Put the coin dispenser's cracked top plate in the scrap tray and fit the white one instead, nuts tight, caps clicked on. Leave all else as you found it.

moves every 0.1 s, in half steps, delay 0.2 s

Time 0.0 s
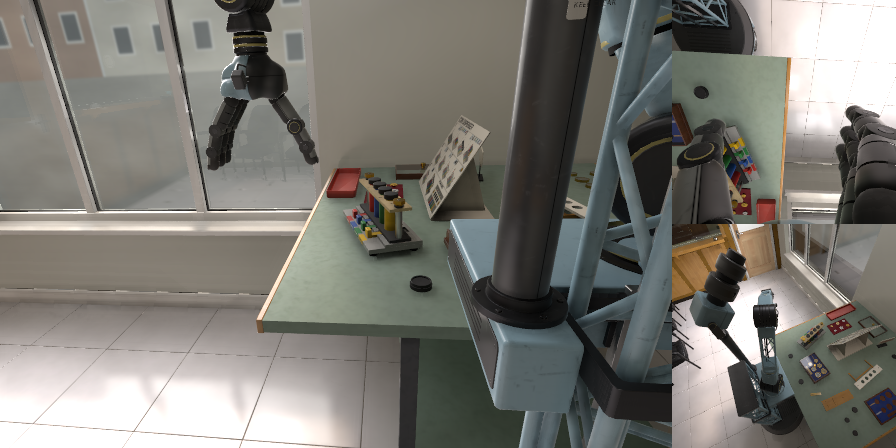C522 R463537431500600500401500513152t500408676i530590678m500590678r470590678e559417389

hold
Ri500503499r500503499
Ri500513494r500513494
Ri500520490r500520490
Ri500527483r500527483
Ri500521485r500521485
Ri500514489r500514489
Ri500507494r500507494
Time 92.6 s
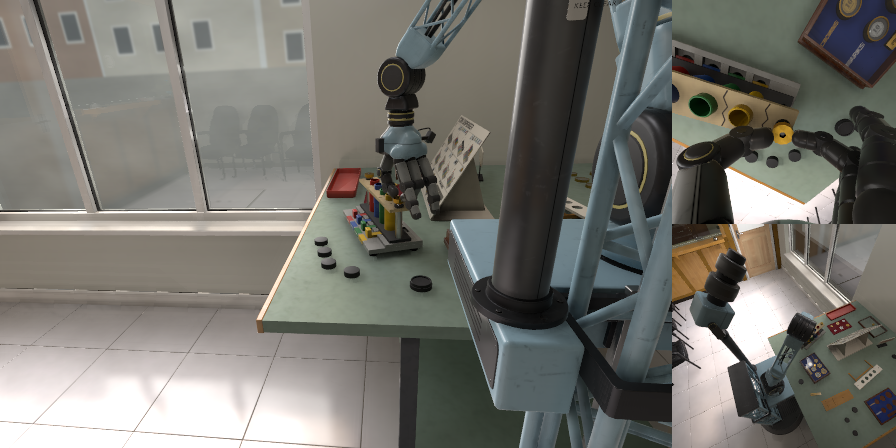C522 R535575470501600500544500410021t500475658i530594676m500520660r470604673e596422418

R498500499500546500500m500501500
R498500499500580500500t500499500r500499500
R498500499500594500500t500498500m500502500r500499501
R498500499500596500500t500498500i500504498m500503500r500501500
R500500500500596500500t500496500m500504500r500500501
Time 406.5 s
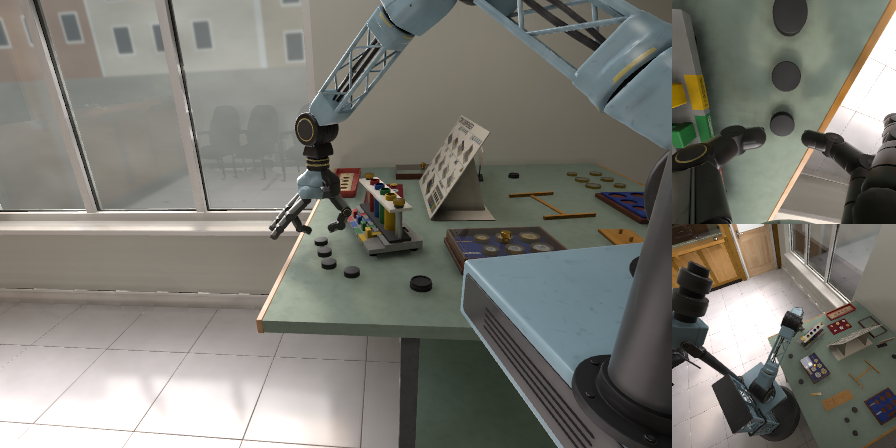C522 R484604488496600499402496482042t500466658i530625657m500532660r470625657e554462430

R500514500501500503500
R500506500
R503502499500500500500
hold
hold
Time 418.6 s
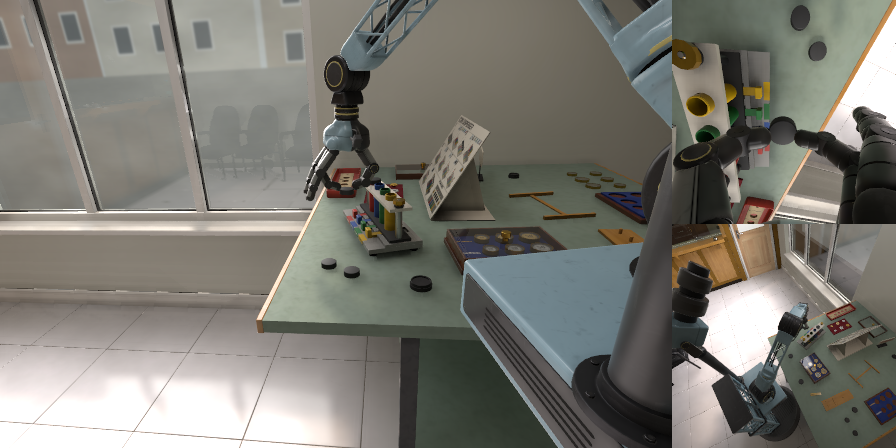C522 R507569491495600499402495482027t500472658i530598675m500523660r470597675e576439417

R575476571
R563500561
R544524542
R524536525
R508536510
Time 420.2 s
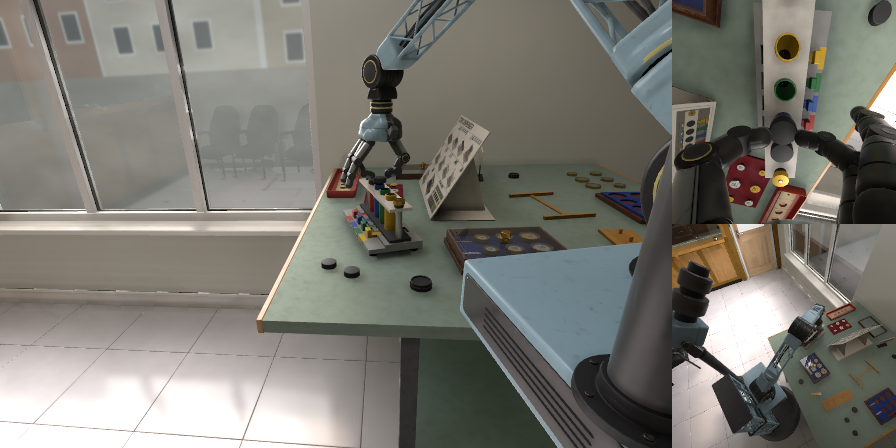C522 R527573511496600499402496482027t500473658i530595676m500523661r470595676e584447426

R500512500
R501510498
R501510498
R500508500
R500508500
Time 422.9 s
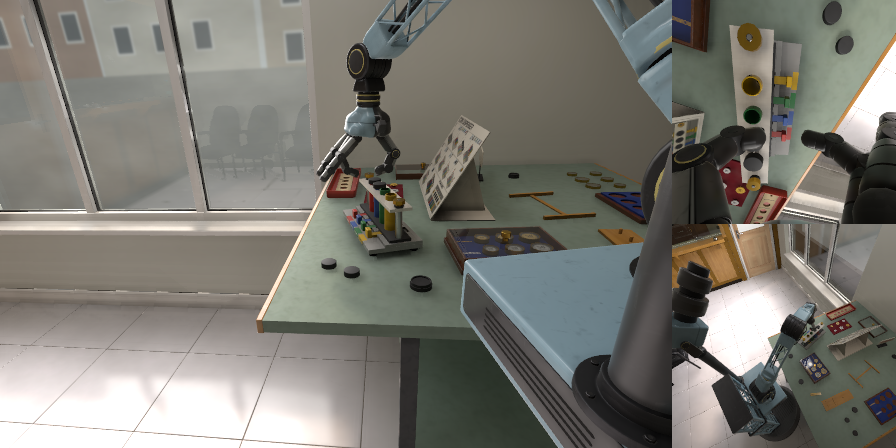C522 R514567491496600499402496480042t500466657i530623658m500532660r470622659e579436414

R444534420
R448540422499502502500r500501500
R448550425
R450558430
R456568442
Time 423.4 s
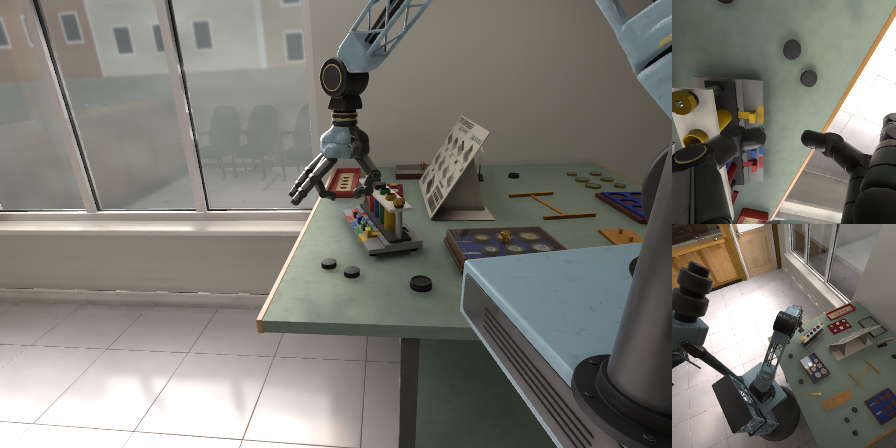C522 R499576468496600499402496481042t500466658i530624657m500532660r470626656e569435409

R466574453
R480570468
R488562481
R495546492
R501530498
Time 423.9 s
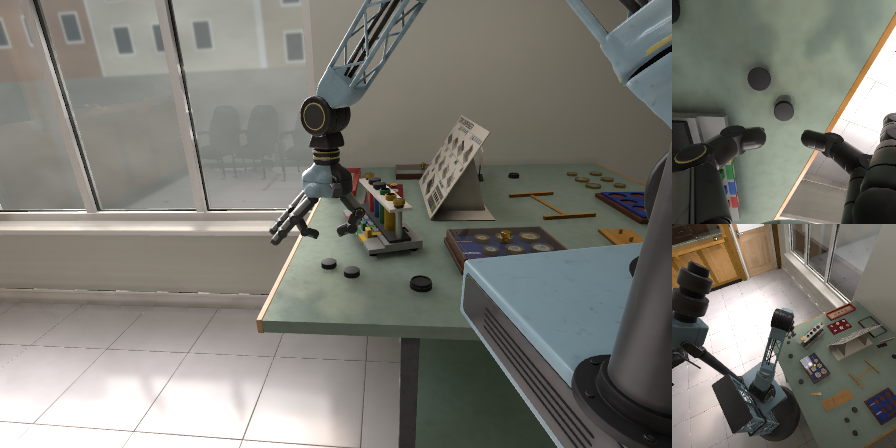C522 R490595455496600499402496481042t500466658i530625657m500532660r470625657e558442412

R503514499
hold
hold
R500510500
R500522500500502500500
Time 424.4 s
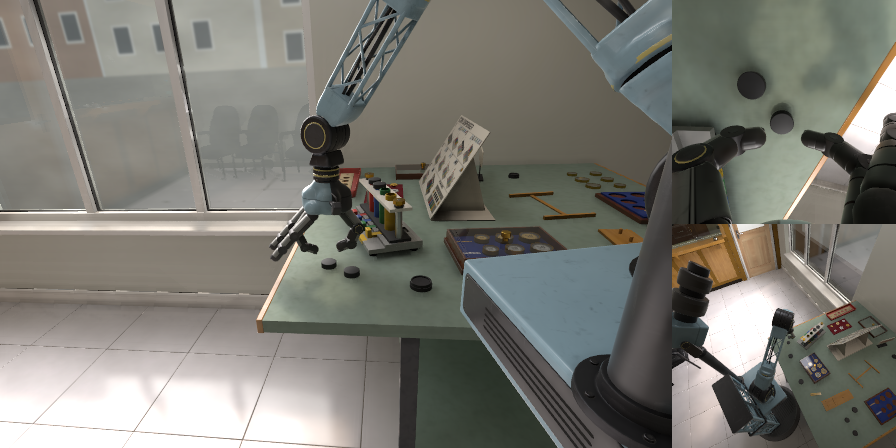C522 R490601455495600499402495481042t500466658i530625657m500532660r470625657e556444414

R500530500
R500528500
R500522500
R499514502
R500506500
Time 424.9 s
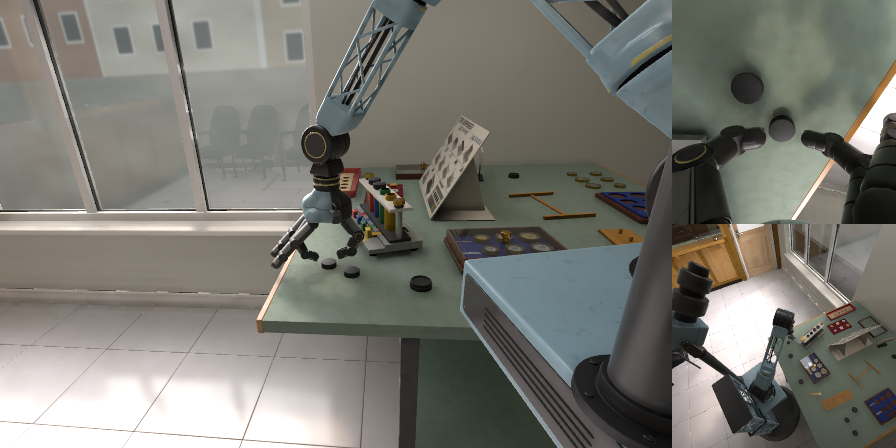C522 R490607455495600498402495482042t500466658i530625657m500532660r470625657e554447417

hold
hold
hold
Rt500505501m500496500
Rt500506501m500495500
Rt500506500m500495500
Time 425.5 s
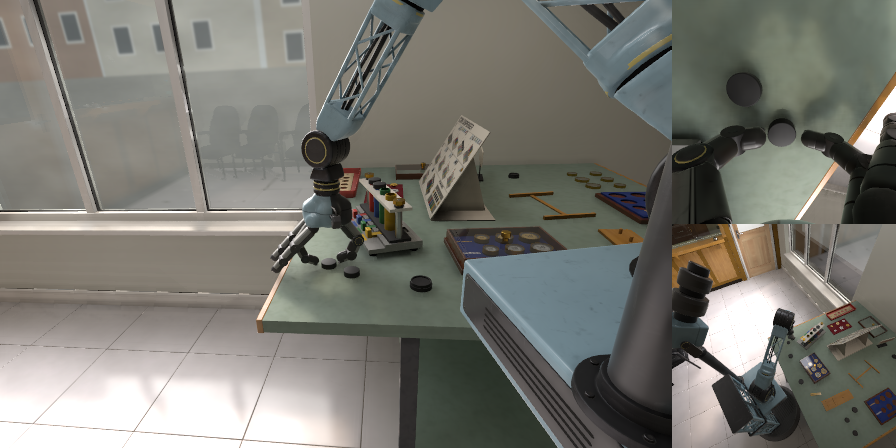C522 R490608455495600499402495482042t500466658i530625657m500531660r470625657e553448417

Rm500495500
Rt500503500m500495500
Rm500495500
Rt500498500m500499500
Rt500501498i500498502m500495497r500499501
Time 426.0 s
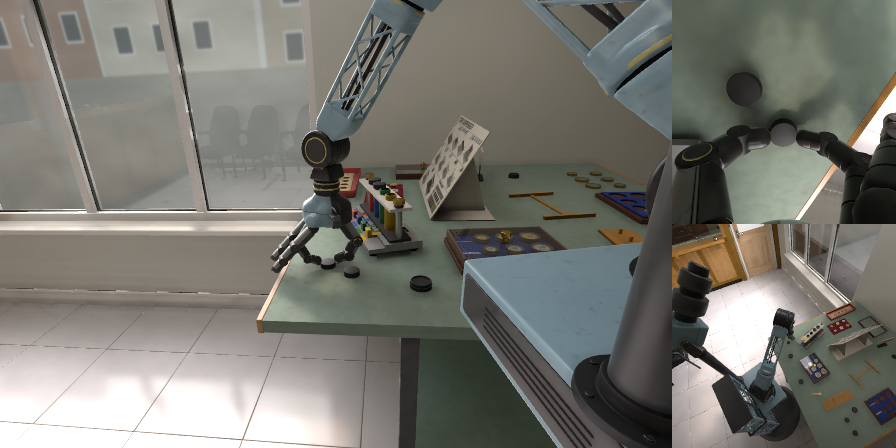C522 R489608455495600499402495482029t500472658i530625657m500524661r470625657e553448417

Rt500502498i500493506m500494497r500495504
Rm500494497r500493506
R500498500t500505498i500492506m500493497r500492506
R500496500i500492506m500492497r500492506
R500490500t500506498i500492506m500491496r500492506
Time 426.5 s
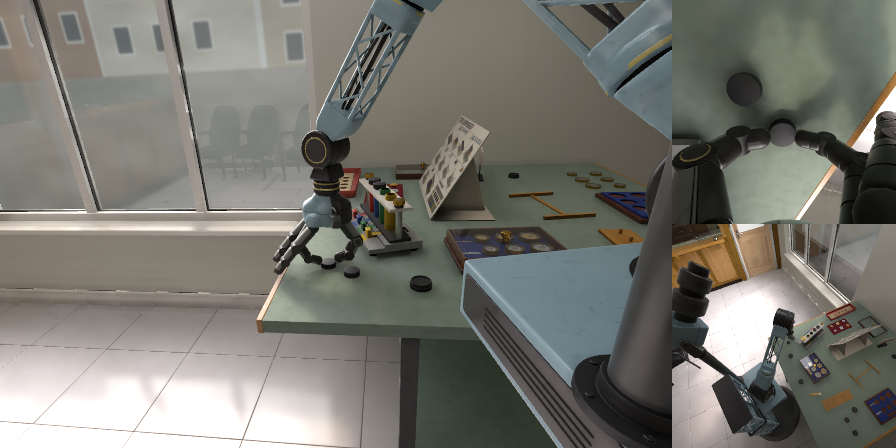C522 R490608455495600499402495482028t500472658i530617663m500523660r470618663e553448417

R500486500i500492505m500490496r500492505
R500480500t500507498i500492505m500489496r500492505
R500468500t500507497i500492505r500492505
R505454503i500492505r500492505
R511438509r500492504
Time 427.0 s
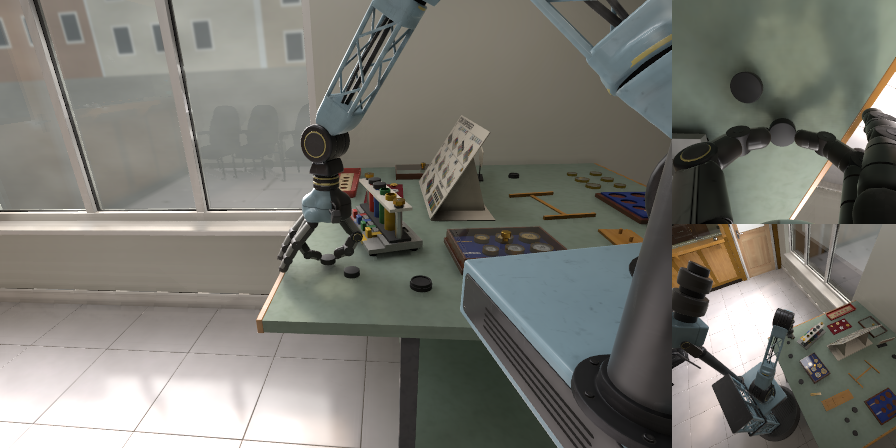C522 R489603455495600499402495482027t500472658i530605671m500523660r470606671e555445415

R522428518
R533420530
R541422540r500496502
R544426549
R550432555
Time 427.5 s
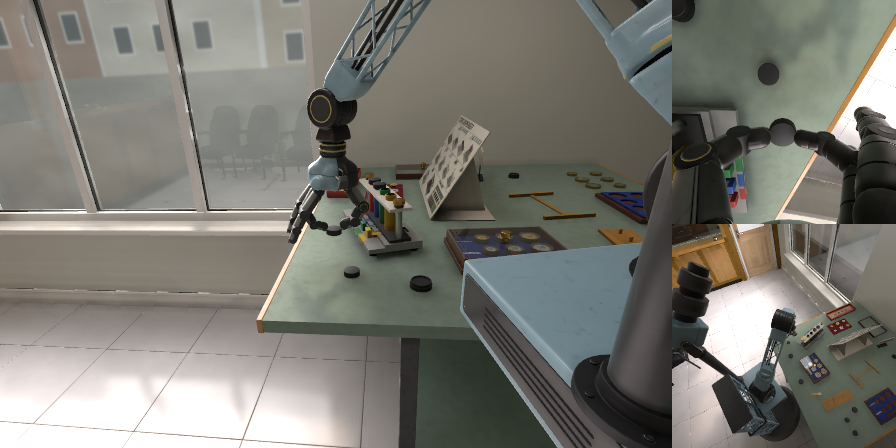C522 R497582463495600499402495482027t500472658i530600675m500523660r470596676e566436409

R555438559
R560446562
R564454564
R564462567
R565466569501500498500
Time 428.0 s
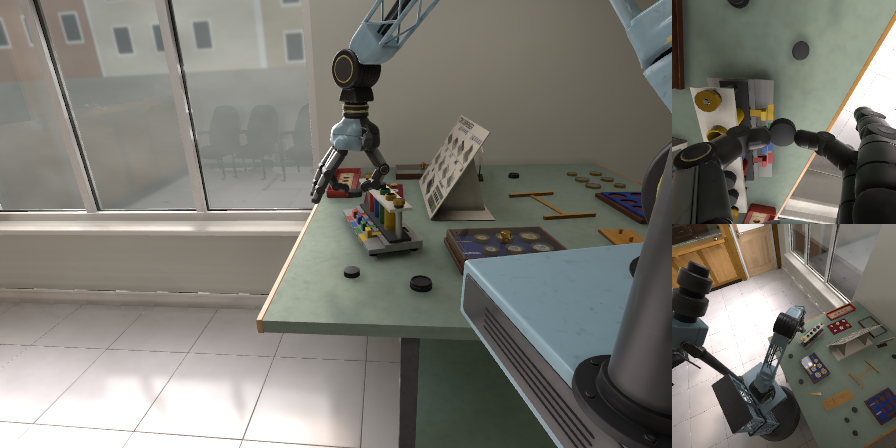C522 R511568478495600499402495482027t500472658i530599675m500523660r470595677e579432408

R564478567
R562490563
R552508552
R534528536
R517536518
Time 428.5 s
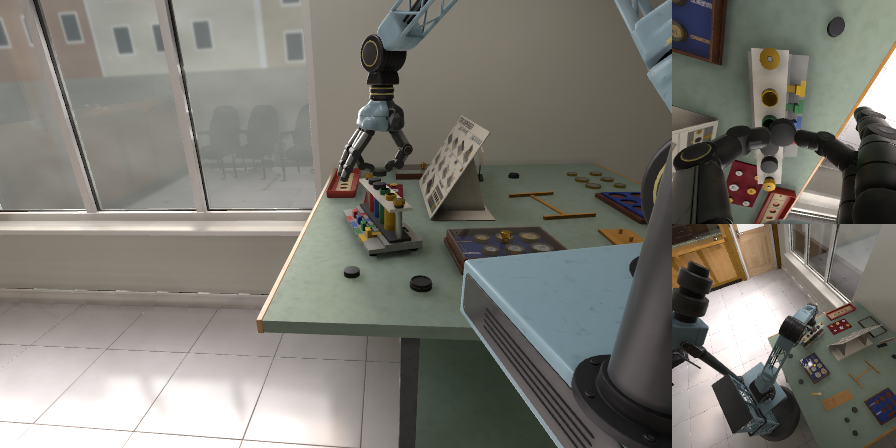C522 R528563495495600499402495482027t500472658i530599675m500523660r470595677e587434413

R504530505
R500518500501500498500
hold
hold
hold
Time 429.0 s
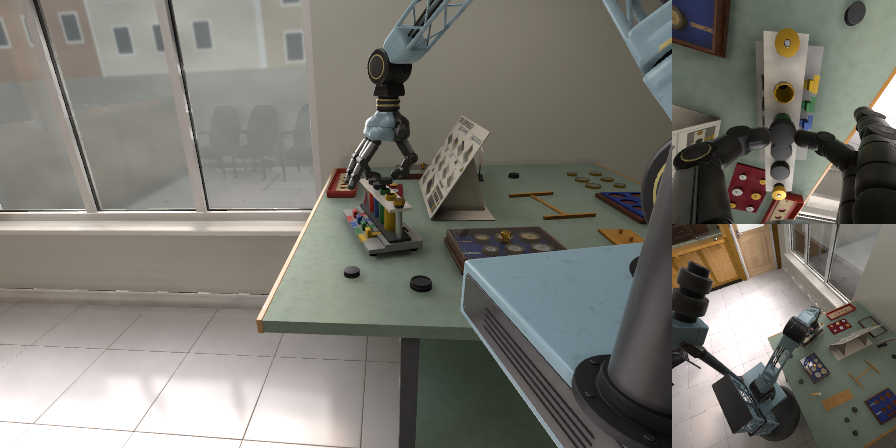C522 R530570497496600499402496482027t500472658i530599675m500523660r470594677e586437417

R498508499
R497516501
R500520500
R501516498
R499514497
R498514499
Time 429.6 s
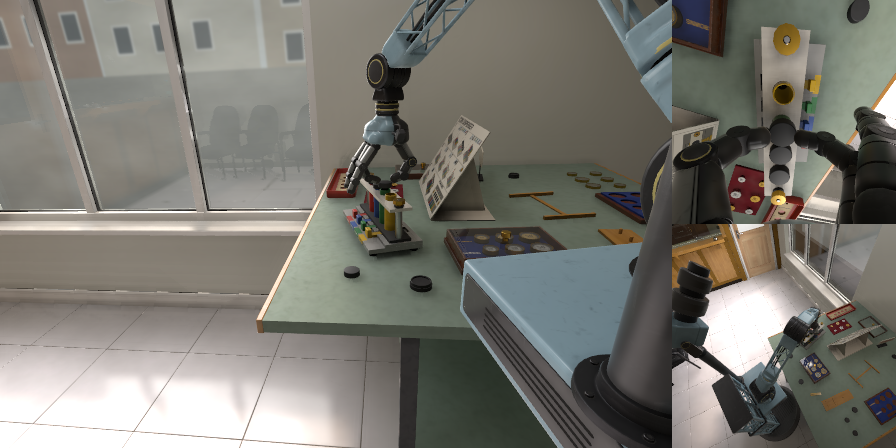C522 R530573497496600499402496482027t500472658i530599675m500523660r470594677e586439418

R500514500
R500514500
R500510500
R500510500
hold
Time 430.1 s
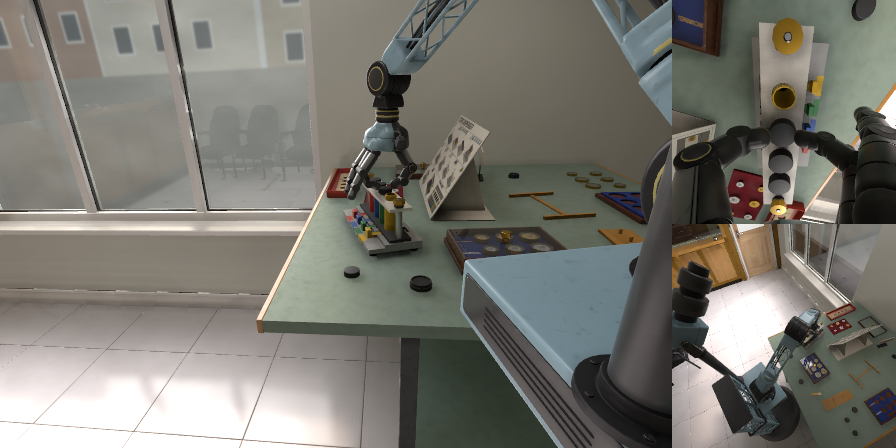C522 R530576497496600499402496482027t500472658i530599675m500523660r470594677e585440420

hold
R500500500
hold
hold
hold
R500504500t500504498m500494497
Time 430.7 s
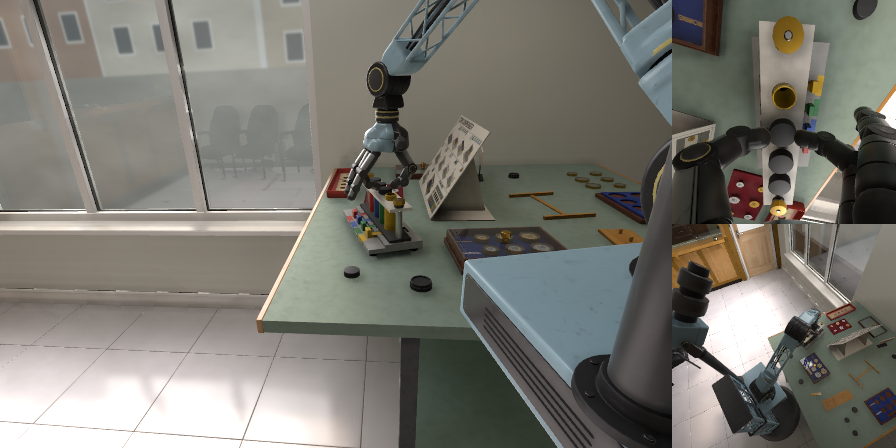C522 R530576497496600499402496482027t500472658i530599675m500523661r470594677e585440420

R500508500500498500500t500501500m500499500
R500508500500496500500t500499500m500501500
hold
R502506501500496500500t500498500m500502500
R502502501m500502501
R502484501t500495501m500504501
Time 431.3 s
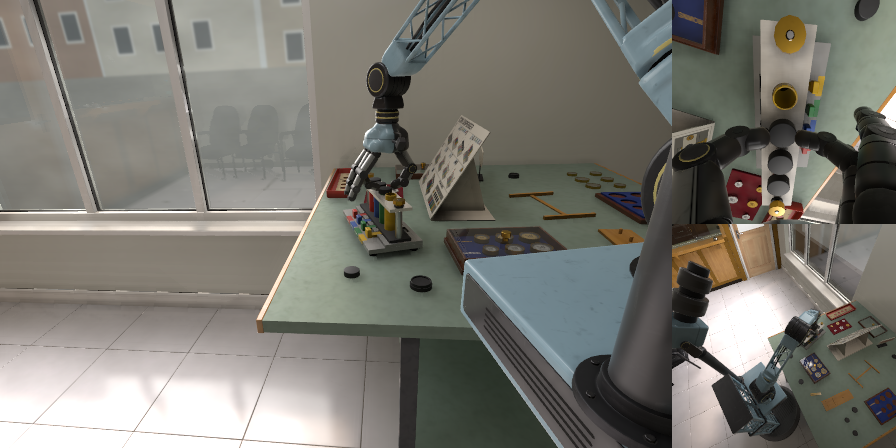C522 R530577497496600499402496479030t500471657i530599675m500524660r470594677e586440420

R499464497t500493501i500511493m500509501r500514493
R489452476t500496501i500518488m500507500r500517491
R476454452t500499500i500519487m500504499r500517490
R463472427i500514489r500513491
R454494412499502502500i500508493r500511491
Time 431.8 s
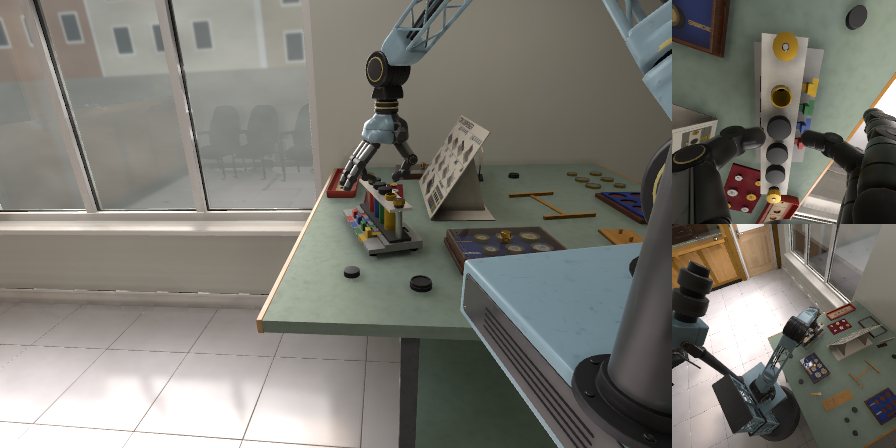C522 R527568492496600500402496479043t500465658i530615665m500532660r470610668e586435414

R451512405i500505496r500510492
R454522405r500507494
R456530406498502499500i500501499
R458538409r500501499
R457550414i500501499r500502498
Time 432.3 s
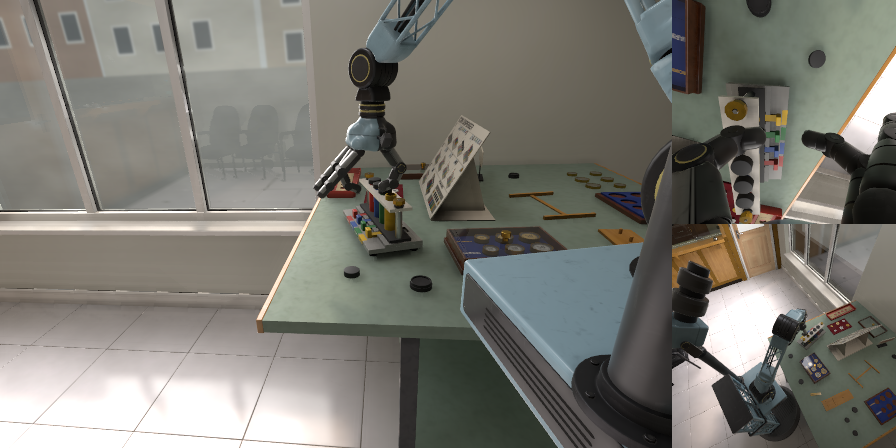C522 R515572467496600499402496481043t500466658i530624657m500532660r470623659e580428403

R459560419499500502500i500503497m500499500r500503497
R463570432499502502500
R470576443i500504496
R481572459
R492564476i500503497
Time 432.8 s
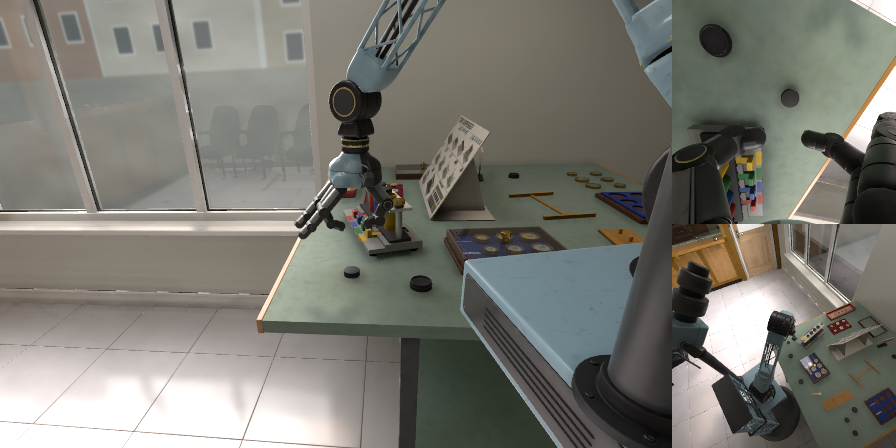C522 R505589447496600499402496482042t500466658i530621660m500531660r470622659e568431404

R498548489
R498534496
R500516500i500503497
hold
R500498500i500503497
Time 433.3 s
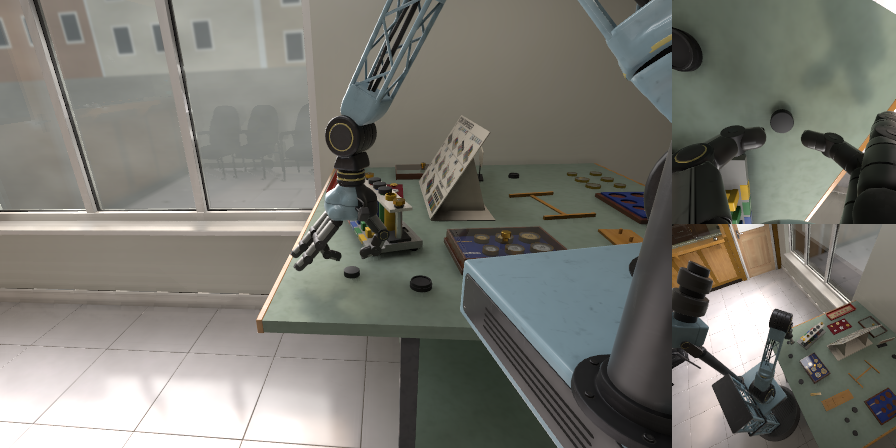C522 R503601443496600499402496482042t500466658i530620661m500531660r470622659e562436408

Ri500503497
Ri500503497
Ri500503497
R500506500i500503497
R502516501
R502526501i500505496
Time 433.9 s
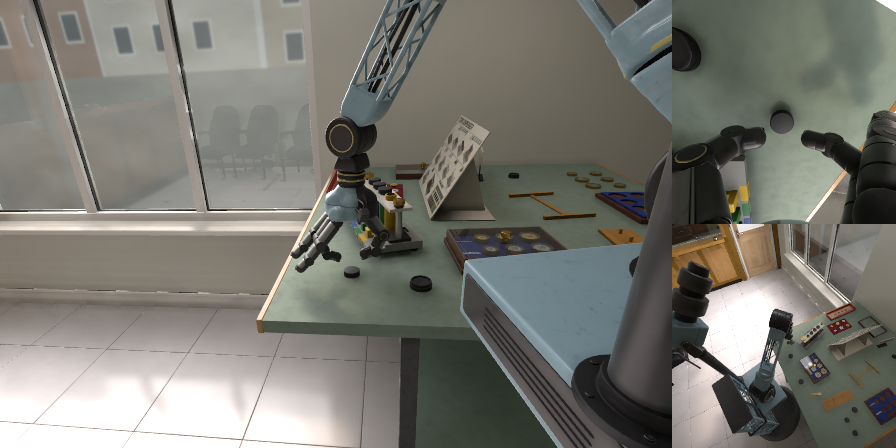C522 R503601443495600499402495482042t500466658i530617664m500531660r470622659e562437408

R501528498i500506495
R499526497i500505496
R500518500i500505496
R500510500i500505496
Ri500505496
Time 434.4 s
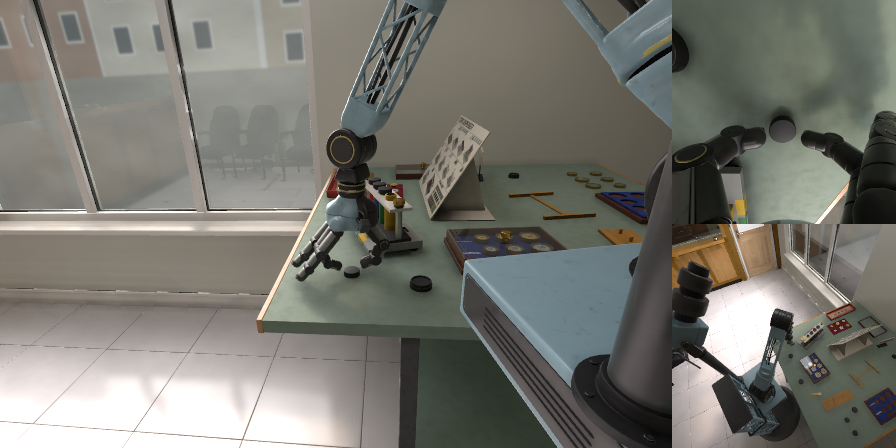C522 R503608443496600499402495482042t500466658i530619662m500531660r470622659e559440411

R501502498
hold
Ri500502498
Rt500505500i500502498m500497500r500503497
Rt500506500m500495500
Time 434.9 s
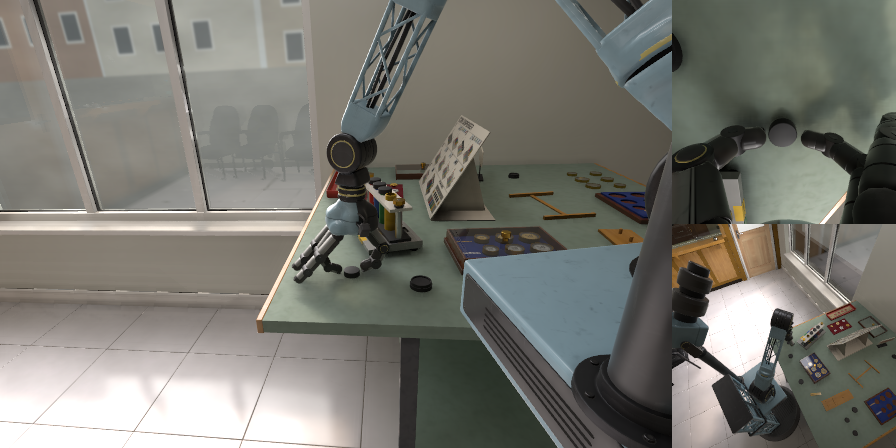C522 R503609443496600499402495482042t500466658i530623659m500531660r470622659e558441412

hold
Rt500504500i500502498m500495500r500503497
Rt500503500m500495500
Rm500495500
Rt500499500m500499500
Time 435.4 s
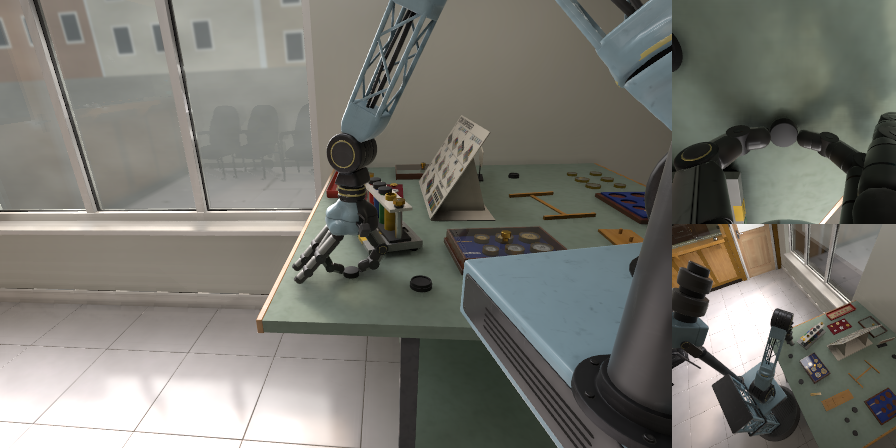C522 R503608443495600499402495482029t500472658i530622660m500525660r470621660e558441412

Rt500501499i500501499m500495498r500502498
R500498500t500501498i500498501r500499500
R500494500t500503498i500497502m500495498r500498501
R500492500i500498501r500499501
R500488500i500501499r500501499
R500480500t500504499i500503498m500495498
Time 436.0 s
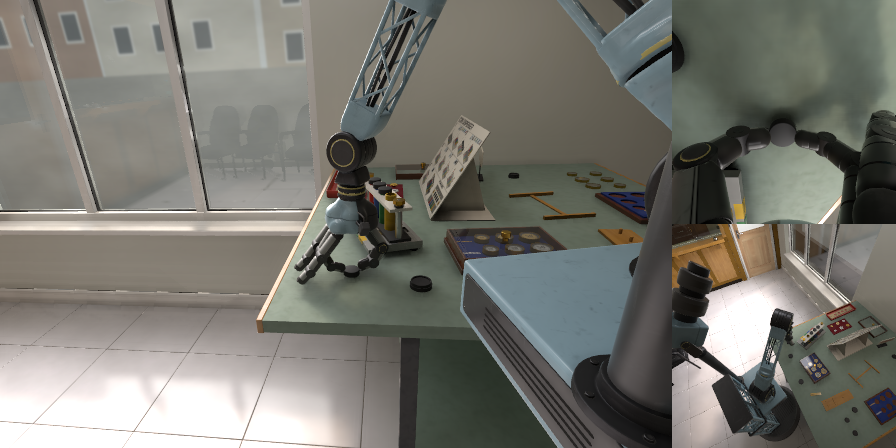C522 R503607443496600499402495482028t500472658i530614666m500523660r470615665e559440411

R500468500i500502498m500494498r500499500
R503450507t500505498i500501499m500493497r500495504
R508434514t500506498i500499501m500492497r500492505
R516420524i500499500m500491497r500492505
R524414537t500507497m500490496
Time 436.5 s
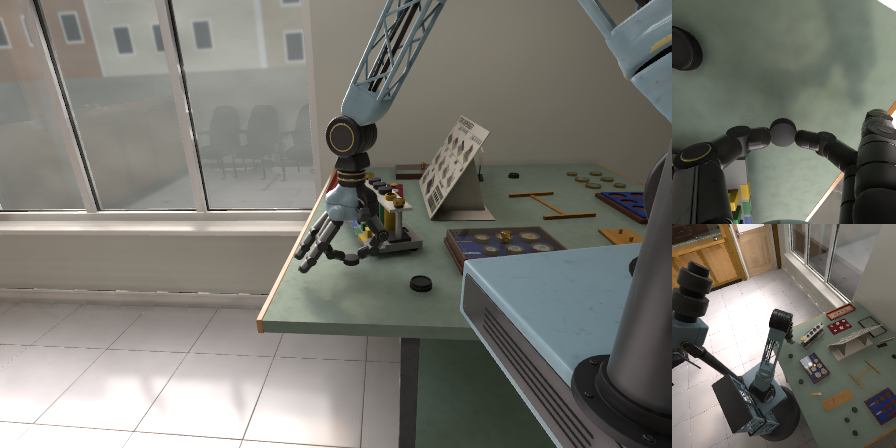C522 R504596445495600499402495482028t500472658i530611668m500523660r470612667e565434406

R533418549i500498501r500492504
R541426559i500492505m500489495r500492505
R546434565r500492504
R549438572i500493504r500493503
R552444575
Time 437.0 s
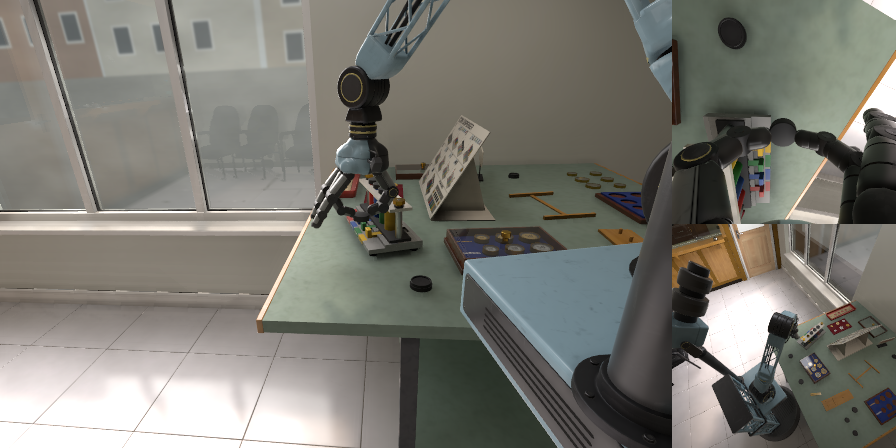C522 R513575458495600499402495482027t500472658i530605672m500523660r470600674e578427401

R555452577i500497501r500497501
R555464577i500497501
R555478577i500496502
R545498567i500495502
R532520546501502498500
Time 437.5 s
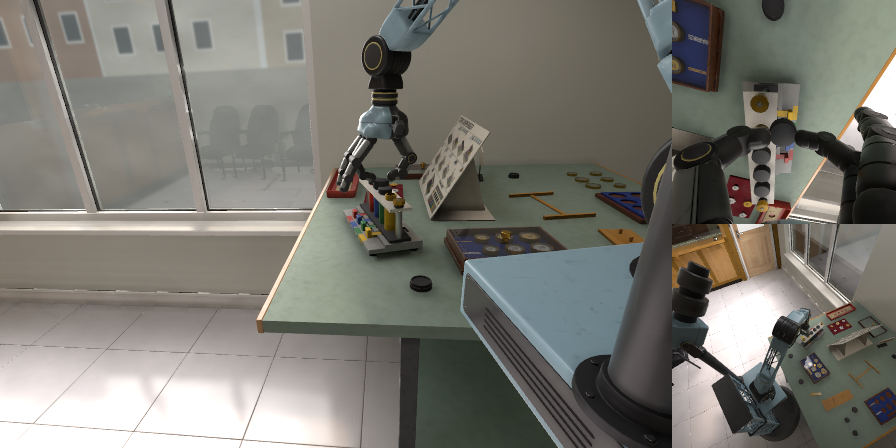C522 R527563479495600499402495482027t500472658i530599675m500523660r470595676e588428404

R516532524
R505530508501500498500
R501520498
hold
hold
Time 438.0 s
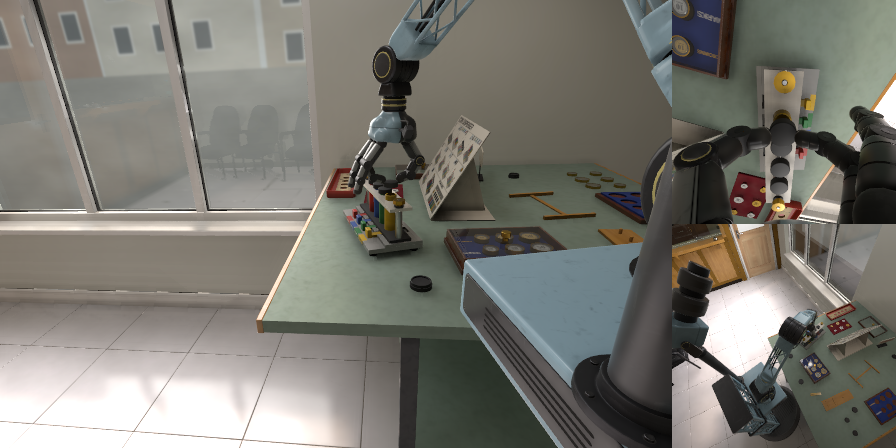C522 R532570486496600499402496482027t500472658i530594676m500523660r470595676e588432410

hold
hold
R501508498
R501516498
R500520500
R500518500
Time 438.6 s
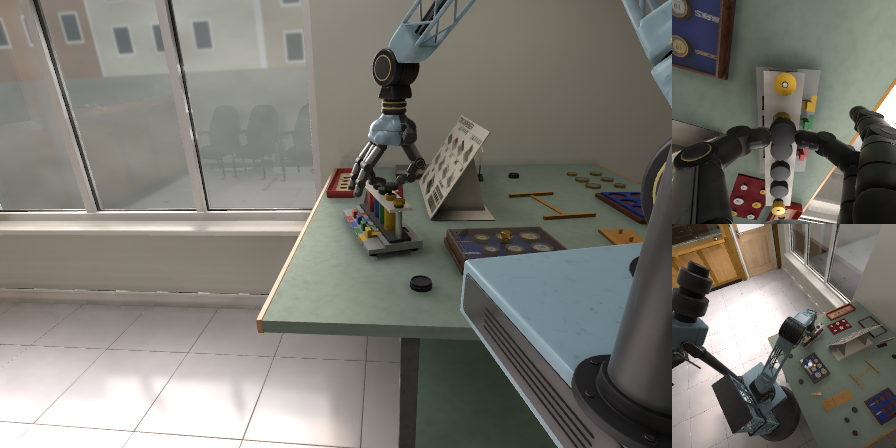C522 R532572486496600499402496482027t500472658i530594676m500523660r470595676e588432411

R499514497
R499512497
R501512498
R500512500
R500510500
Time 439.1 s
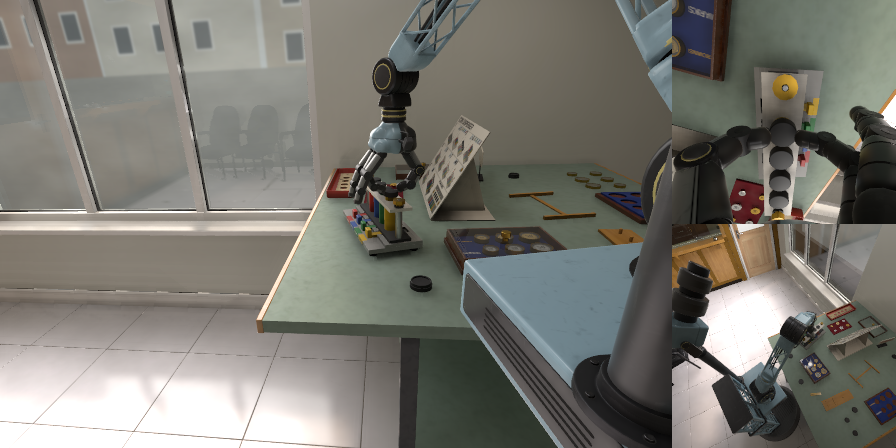C522 R532576485496600499402496482027t500472658i530594676m500523660r470595676e588434412

R502508501
hold
hold
R500500500
hold
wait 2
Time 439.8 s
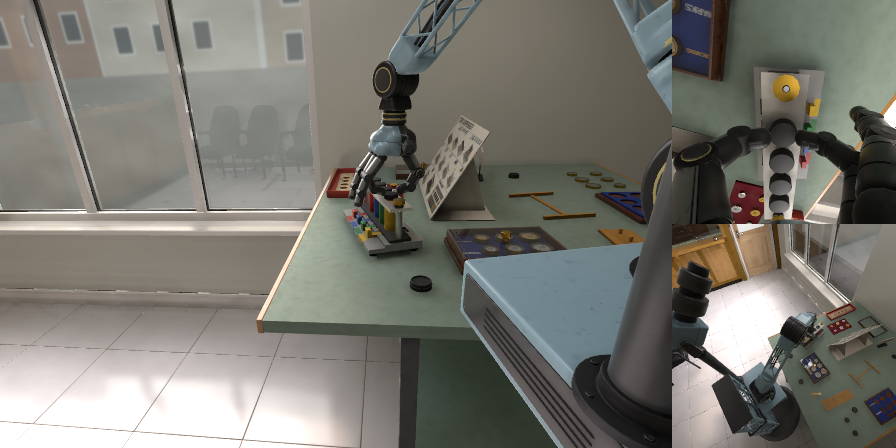C522 R532577485496600499402496482027t500473658i530594676m500524660r470595676e587434413

R500504500500502500500t500505499m500490496
R500508500t500502499m500496498
R500508500500504500500t500499500m500500501
Rm500501500
R500506500499504502500
R500504500t500498501m500502501
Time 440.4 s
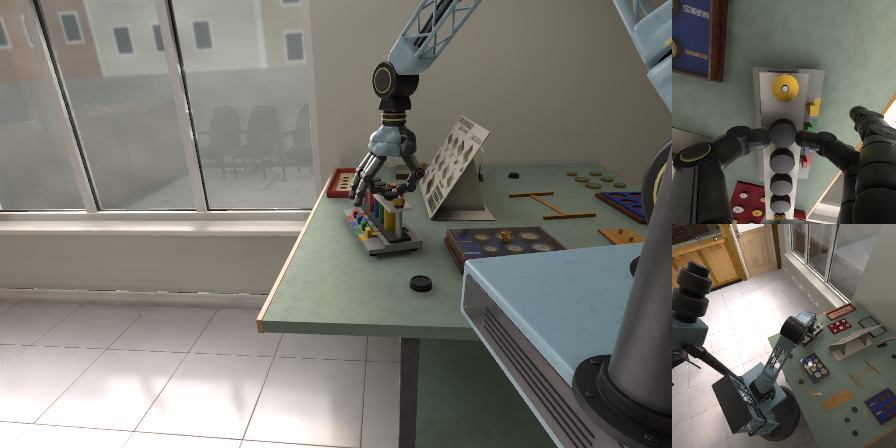C522 R532577485497600499401496484028t500472657i530594676m500524660r470595676e587434413

R500494500t500497501m500503501
R500478500t500492501i500507497m500508501r500507497
R500460500t500494500i500518490m500507500r500516492
R501448498501500498500t500497500i500520489m500504500r500517491
R500444500500498496500i500518488r500516490
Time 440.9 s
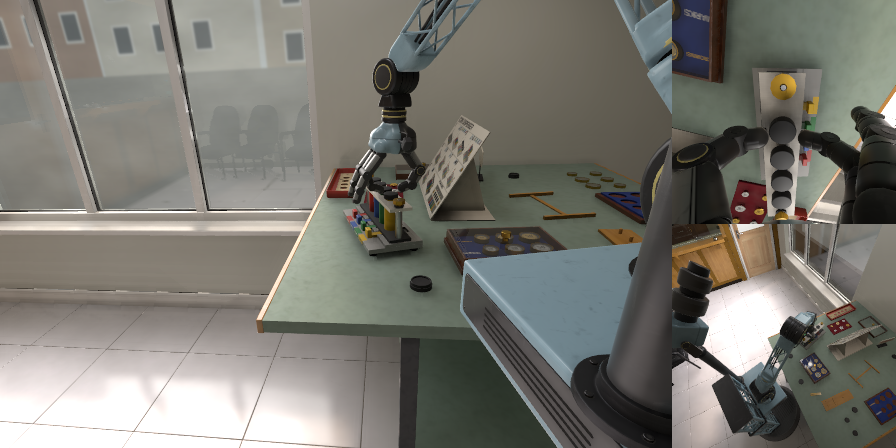C522 R532572485496600499401496485041t500466658i530602673m500531661r470602673e588432411

R500442500500496496500i500513490r500514489
R500452500500496496500i500505495r500511491
R500466500499496497500i500507494r500507494
R499484502i500507494r500504497
R502496501
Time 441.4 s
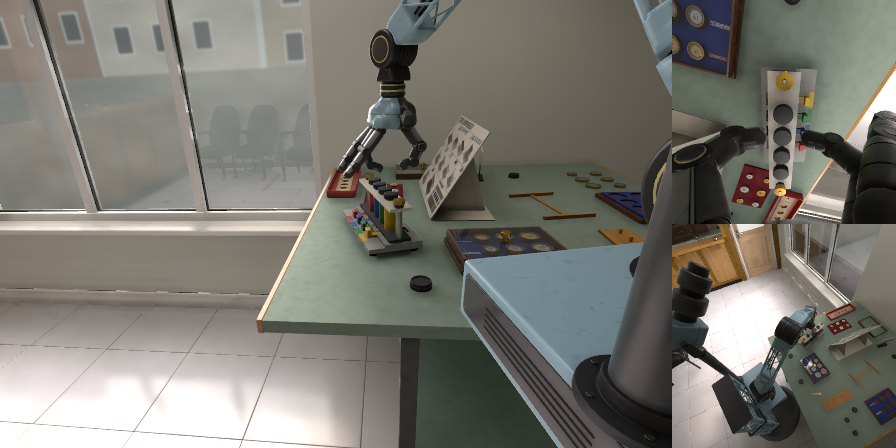C522 R532559485499600500402499482042t500466658i530618663m500532660r470623659e588428404

hold
hold
hold
hold
R500482500t500498500m500503500
R501462498t500494506m500506505
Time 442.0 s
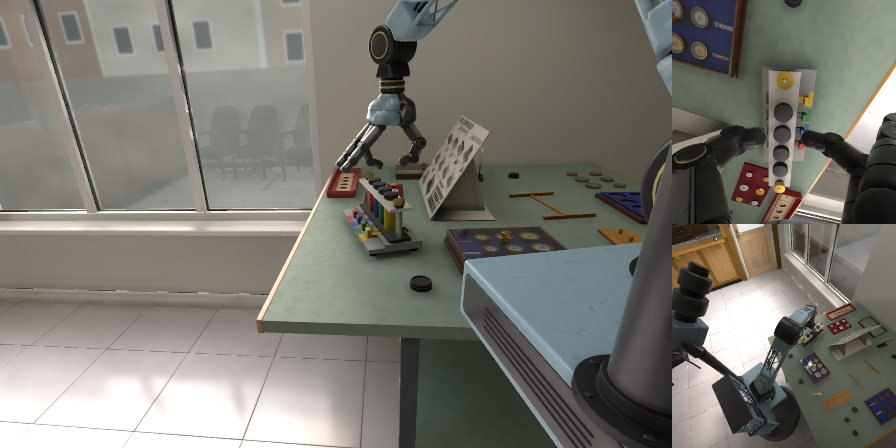C522 R532558485499600499402499482042t500466658i530625657m500532660r470624657e588428404

R504444493t500491511m500509510
R507434485t500490514m500509513
R515434465t500490512m500511512
R523438446t500490508m500511508
R527442434t500490504m500511504
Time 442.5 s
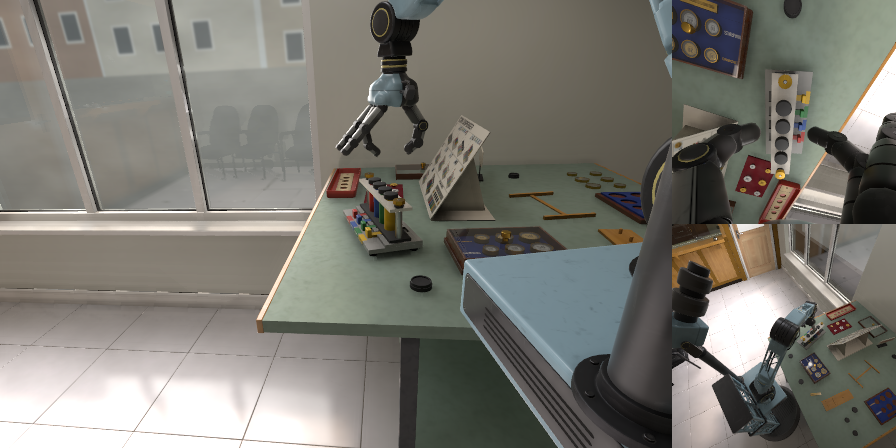C522 R534544482499600500402499482067t500454672i530625657m500545674r470624657e590422395

R526448433t500490501m500510501
R523458441498500499500t500489500m500510500
R520466453t500488499m500511499
R516478467t500488500m500511500
R512486477t500488500m500512500
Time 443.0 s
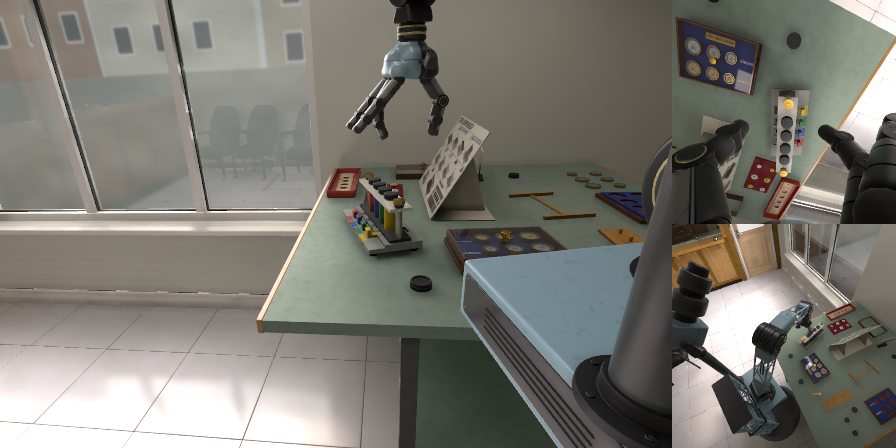C522 R541530465499600500402499482104t500436676i530625657m500563678r470624657e593413374

R505492489t500488500m500511500
Rt500486500m500511500
Rt500487500m500511500
Rt500488500m500511500
R501500498m500511500
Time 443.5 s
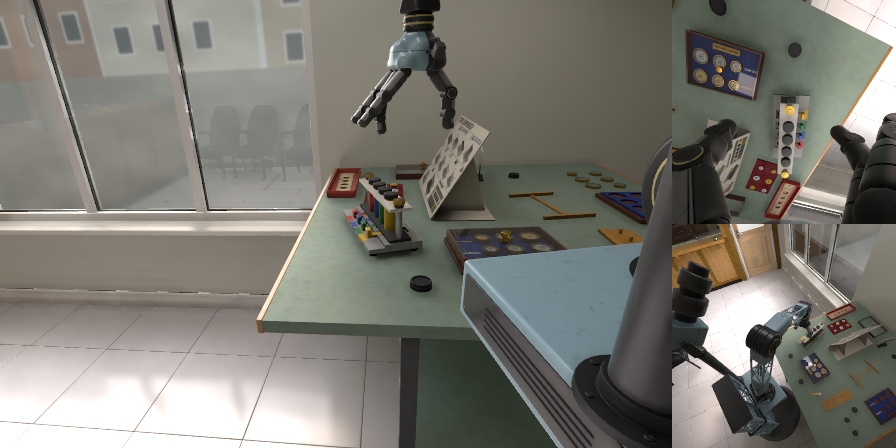C522 R542529463499600500402499482138t500418677i530625657m500580678r470624657e594411371

Rt500494500
Rt500495499
hold
hold
Rt500499500
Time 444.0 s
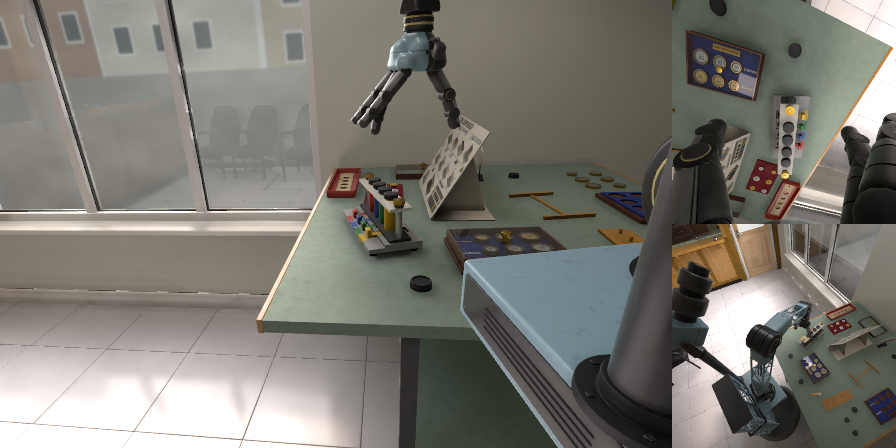C522 R542529462499600499402499482152t500408676i530625657m500591678r470624657e594411370

hold
hold
hold
hold
hold
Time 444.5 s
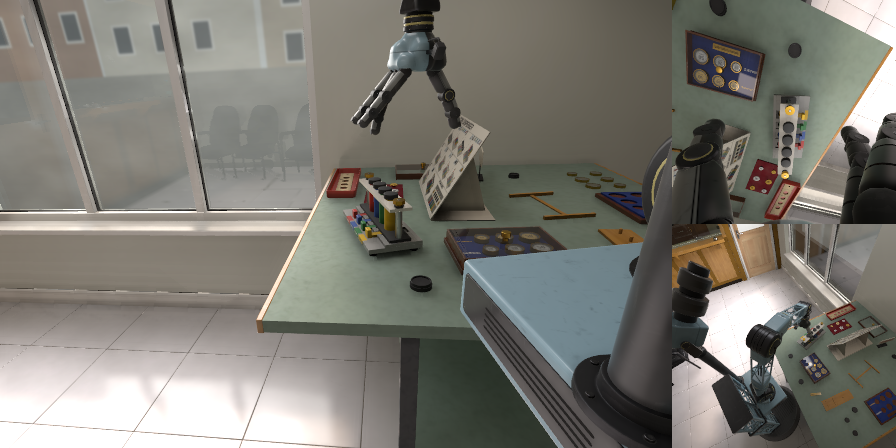C522 R542529462499600499402499482152t500407676i530625657m500591678r470624657e594411370

hold
hold
hold
hold
hold
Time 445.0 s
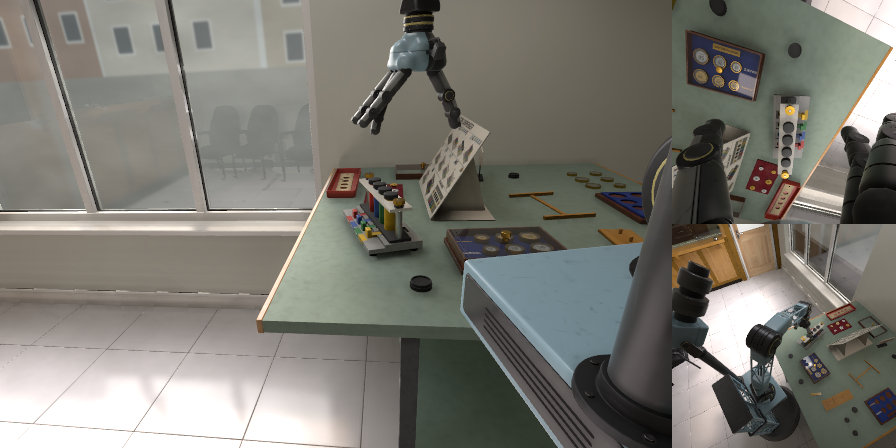C522 R542529462499600499402499482152t500407676i530625657m500591678r470624657e594411370

done
